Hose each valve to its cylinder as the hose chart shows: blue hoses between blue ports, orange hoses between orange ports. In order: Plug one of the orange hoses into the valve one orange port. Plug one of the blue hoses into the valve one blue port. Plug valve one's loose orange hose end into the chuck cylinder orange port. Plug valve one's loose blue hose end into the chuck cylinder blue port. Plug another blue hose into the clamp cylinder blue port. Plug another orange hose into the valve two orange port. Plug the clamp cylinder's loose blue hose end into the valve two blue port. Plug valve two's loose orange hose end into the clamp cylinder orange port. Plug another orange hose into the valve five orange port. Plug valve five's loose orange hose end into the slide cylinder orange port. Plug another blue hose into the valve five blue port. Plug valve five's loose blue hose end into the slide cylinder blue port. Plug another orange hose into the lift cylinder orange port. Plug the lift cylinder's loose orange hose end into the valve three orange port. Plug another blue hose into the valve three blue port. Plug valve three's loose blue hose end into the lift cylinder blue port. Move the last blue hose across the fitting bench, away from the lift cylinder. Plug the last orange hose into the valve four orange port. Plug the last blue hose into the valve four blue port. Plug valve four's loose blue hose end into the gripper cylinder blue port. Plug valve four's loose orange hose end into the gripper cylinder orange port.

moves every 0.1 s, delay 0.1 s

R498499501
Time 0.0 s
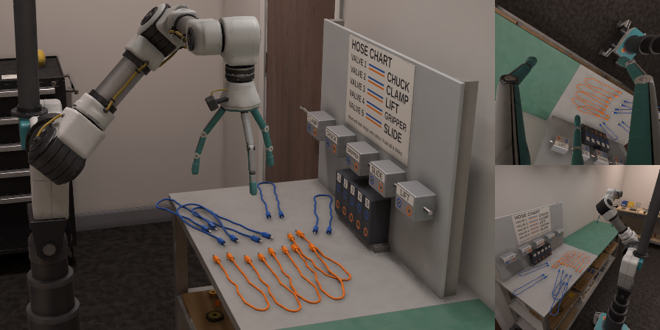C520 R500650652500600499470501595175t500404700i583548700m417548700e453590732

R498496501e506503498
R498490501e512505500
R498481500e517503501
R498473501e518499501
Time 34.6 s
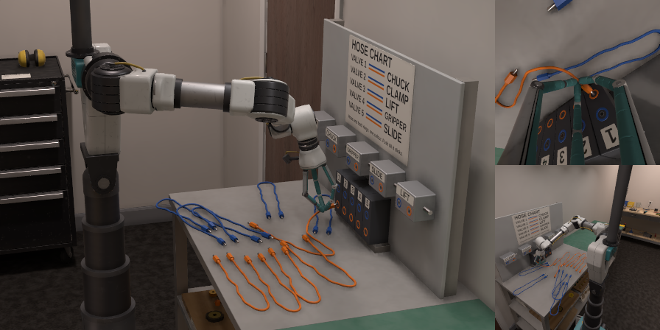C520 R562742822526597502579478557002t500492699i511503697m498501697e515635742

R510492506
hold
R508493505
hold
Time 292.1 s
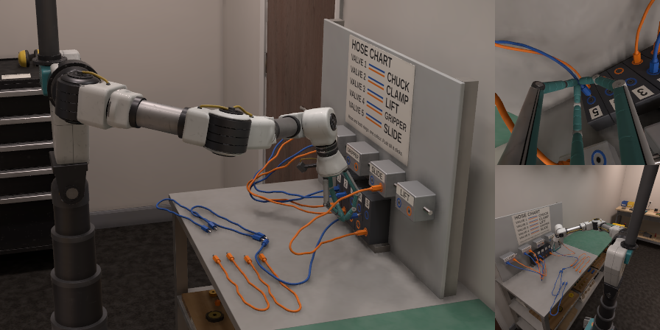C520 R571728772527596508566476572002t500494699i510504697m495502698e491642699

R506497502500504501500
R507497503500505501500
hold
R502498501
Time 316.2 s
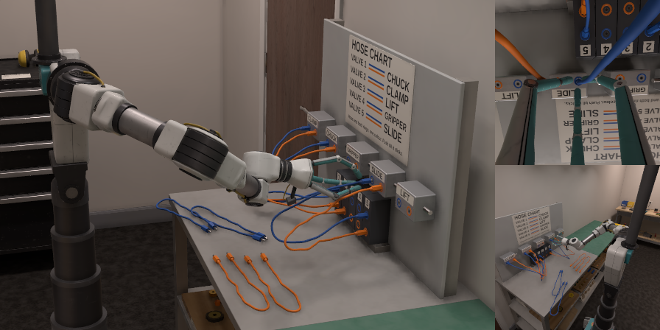C520 R577700769594521528487448584022t500483699i515508700m485509699e477646674

hold
R499498501
hold
hold
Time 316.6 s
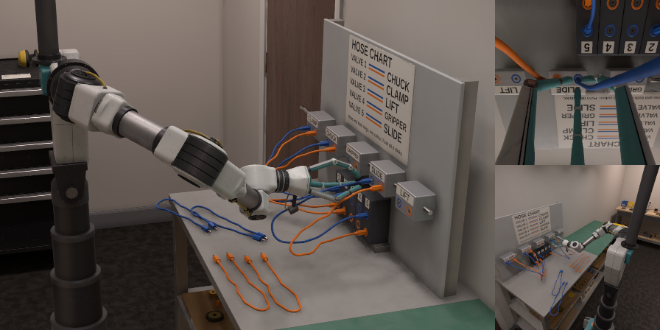C520 R577700769595512529481450585022t500483699i515508700m485509699e476651675

hold
hold
hold
Rt500508500i491495500m508495500
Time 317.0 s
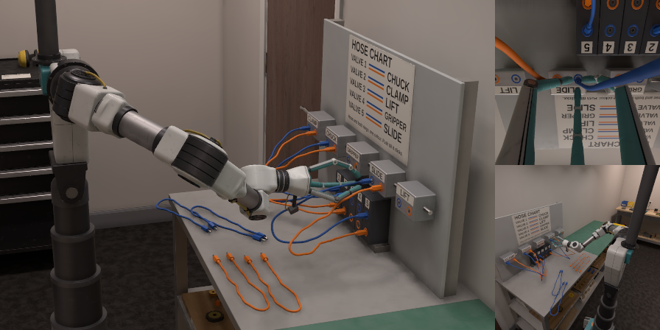C520 R577700769595512529481450585022t500483699i515508700m485509699e476651675

Rt500508501
Rt500508500m507496500
Rt500504500m503498500
hold
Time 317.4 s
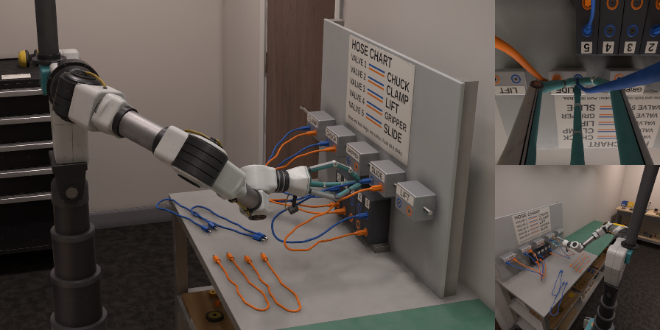C520 R577700769595512529481450585005t500491700i508504700m493504700e476651675

hold
hold
hold
hold
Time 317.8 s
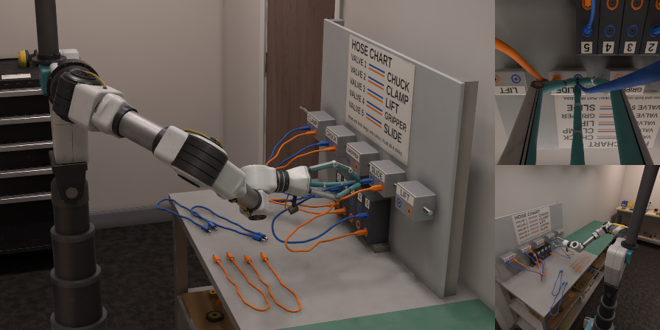C520 R577700769595512529481450585005t500491700i508505700m493504700e476651675

hold
hold
hold
R502498502
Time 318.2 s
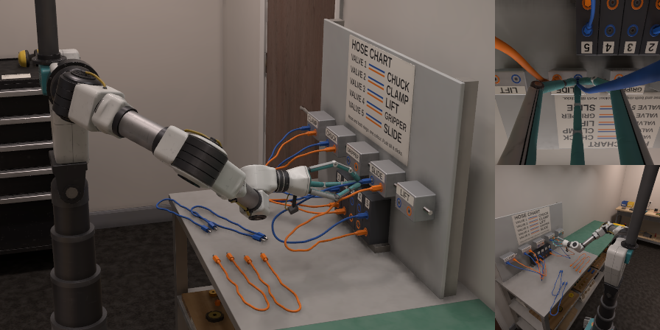C520 R577700769595512529481450585005t500491700i508505700m493504700e476651675

R506498504
R509498504499500500500
R512497504
R513497503t500504499i495498499m503498499
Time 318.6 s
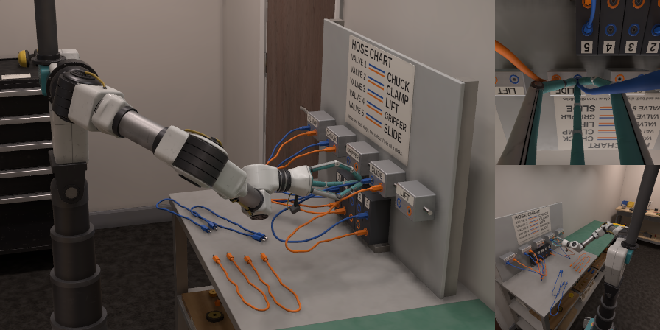C520 R579700770595512529481451585005t500491700i509504700m494504699e477651676

R515496503t500507499i492497498
R516497503t500509497i488496496m501499502
R517497503t500511496i485495495e505496506
R514497502t500511495i485495495m502497502
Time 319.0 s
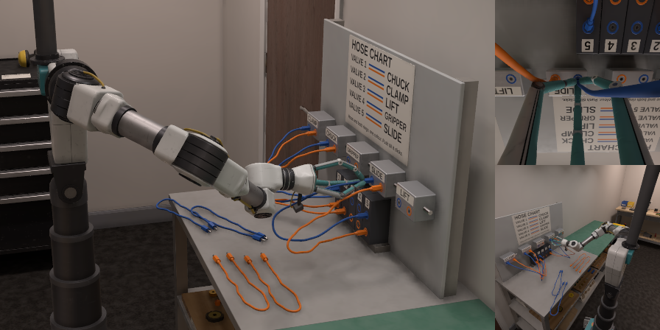C520 R581700770595512529480451585003t500492700i510505700m496503698e478651677

Rt500512495m503496502
hold
hold
hold
